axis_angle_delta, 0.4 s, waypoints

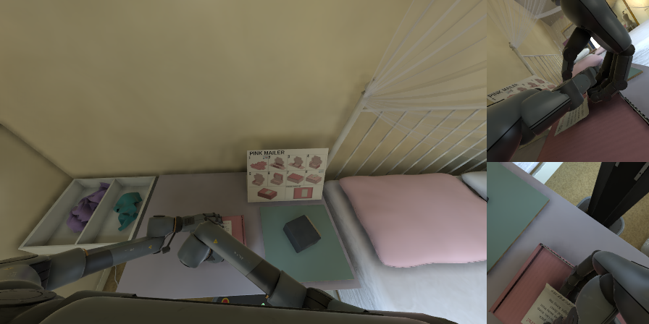R 335 105 874, 79 -6 -61, -61 -22 -76, 29, tips 15 14 124, 25 59 124, 6 60 124, -14 62 121. L 386 171 835, 10 -46 -88, -30 83 -47, 22, tips 101 -69 63, 29 -107 123, 6 -107 124, -18 -107 121. Base. Head 3 48. Camera 129 4 1596, 67 3 -74, 5 -100 0

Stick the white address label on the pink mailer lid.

right position: 0.0 0.0 0.0; gripper: 2.7; thumb: 0.0 -0.1 0.0; index: 0.0 -0.2 -0.1; middle: 0.0 0.0 0.0; ring: 0.0 0.1 0.0
left position: 0.1 0.0 -0.4; rotation: -1.00 -0.05 0.02 0.5; gripper: 2.2; thumb: 0.0 0.0 0.0; index: 0.0 0.0 0.0; middle: 0.0 0.0 0.0; ring: 0.0 0.0 0.0
head: 0.2 0.0
